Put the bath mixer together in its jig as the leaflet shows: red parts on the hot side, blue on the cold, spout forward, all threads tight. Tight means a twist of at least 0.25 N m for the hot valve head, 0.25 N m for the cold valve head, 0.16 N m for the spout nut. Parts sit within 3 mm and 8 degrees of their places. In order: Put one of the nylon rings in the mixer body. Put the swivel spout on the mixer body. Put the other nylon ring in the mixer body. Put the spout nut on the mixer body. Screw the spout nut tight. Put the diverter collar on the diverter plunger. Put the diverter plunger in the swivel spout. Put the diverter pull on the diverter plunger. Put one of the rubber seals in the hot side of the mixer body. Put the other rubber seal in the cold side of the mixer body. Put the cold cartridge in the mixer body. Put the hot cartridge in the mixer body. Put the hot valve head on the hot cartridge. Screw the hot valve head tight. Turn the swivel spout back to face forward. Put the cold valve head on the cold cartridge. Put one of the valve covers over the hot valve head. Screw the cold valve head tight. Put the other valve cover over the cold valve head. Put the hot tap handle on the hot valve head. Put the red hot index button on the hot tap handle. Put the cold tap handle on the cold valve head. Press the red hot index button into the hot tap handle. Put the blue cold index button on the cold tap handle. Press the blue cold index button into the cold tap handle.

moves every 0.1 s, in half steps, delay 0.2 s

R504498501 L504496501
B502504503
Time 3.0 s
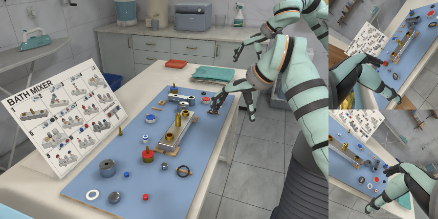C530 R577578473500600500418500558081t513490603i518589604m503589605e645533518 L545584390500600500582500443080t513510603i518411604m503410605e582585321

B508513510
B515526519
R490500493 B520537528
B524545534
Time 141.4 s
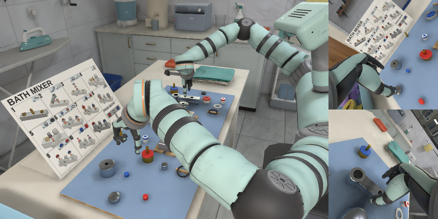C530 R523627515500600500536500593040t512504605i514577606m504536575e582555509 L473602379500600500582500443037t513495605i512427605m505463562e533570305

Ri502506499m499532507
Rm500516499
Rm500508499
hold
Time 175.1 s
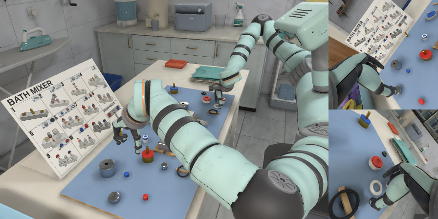C530 R559639505500600500495500600036t513507602i513574606m505537561e605555525 L473602379500600500582500443037t513495605i512427605m505463562e533570305

Rt500503499i500497499
Rt501514498i501486498m500500497
Rt500503495i500498494m500500501
Rt500499494m500500501
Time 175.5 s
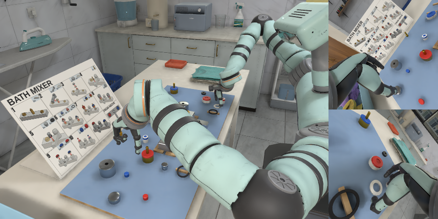C530 R559639505500600500495500600037t513505597i513573599m505536562e605555525 L473602379500600500582500443037t513495605i512427605m505463562e533570305

Ri499505495
Rt500504499i500495498m500500499
R502500501t500499499i500499498m500501500
R504504501t500499499i500501499m500500501
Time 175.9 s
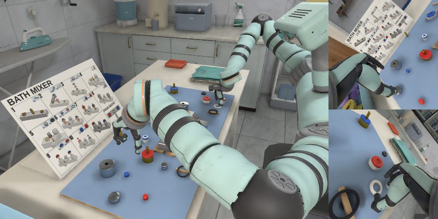C530 R559639505500600500495500600031t513509592i513570593m505536562e605555525 L473602379500600500582500443037t513495605i512427605m505463562e533570305

R504506501m500500501
R502506499
R501504498
hold
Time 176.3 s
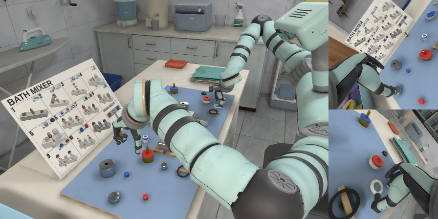C530 R559640505500600500495500600031t513509591i513569591m505537563e604556525 L473602379500600500582500443037t513495605i512427605m505463562e533570305

R502498501
hold
hold
R504504501
R504510501
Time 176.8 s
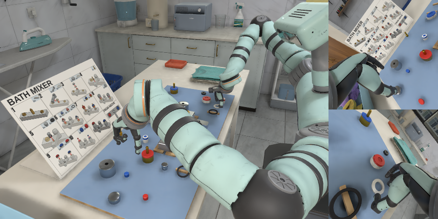C530 R559641505500600500495500600031t513509591i513570591m505537563e604556525 L473602379500600500582500443037t513495605i512427605m505463562e533570305

R504512501
R504510501
hold
hold
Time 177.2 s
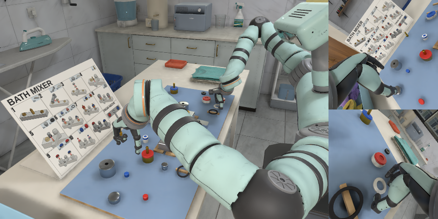C530 R560644505500600500495500600031t513509591i513570591m505537563e603558525 L473602379500600500582500443037t513495605i512427605m505463562e533570305

hold
R502500501
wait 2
R500498500t499500500
R498498499
hold
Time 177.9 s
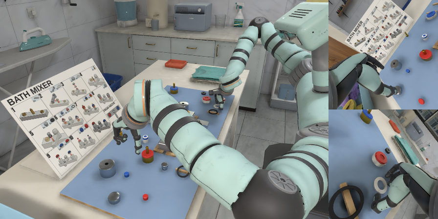C530 R560644505500600500495500600031t513509591i513570591m505537563e602558525 L473602379500600500582500443037t513495605i512427605m505463562e533570305

R501500498
hold
Rt501499500
Ri500499500
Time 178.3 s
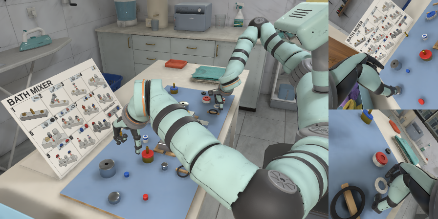C530 R559644505500600500495500600031t512510591i513570591m505537563e602558525 L473601379500600500582500443037t513495605i512427605m505463562e533570305

hold
Rt501502500i500496500
Rt502504500i501495500
R502498501t502505500i501495500
R502490501t501506500i500495500
R502480501i500495500
R502474499i500495500
